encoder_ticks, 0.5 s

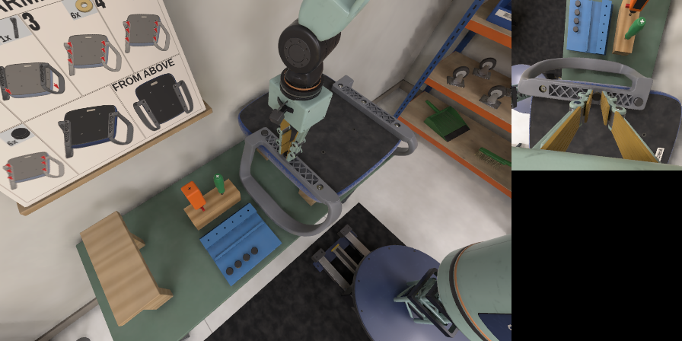R joints 75 43 115 0 22 106, 214 -670 253, 0 0 -100, -1 -100 0, 22. Torso joints 155. Base. Camera 544 -409 841, -31 -39 -87, -78 63 -1
2898,2535,3355,2049,2301,3252,22,155,0,0,2048

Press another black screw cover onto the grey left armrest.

2896,2531,3355,2053,2305,3251,36,155,0,0,2048
